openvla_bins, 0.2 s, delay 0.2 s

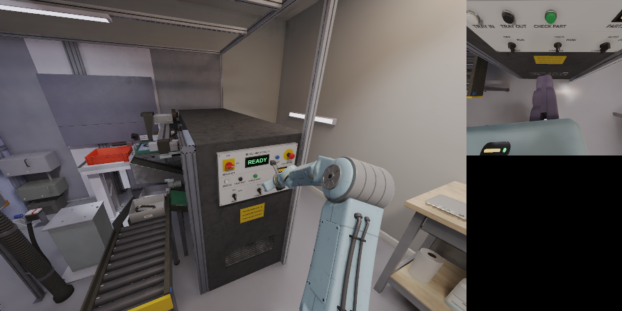R 192 148 830, -30 30 91, 86 -33 39, 0. Camera 1555, 0 -93 -38

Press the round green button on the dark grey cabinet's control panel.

119 127 153 146 127 134 0
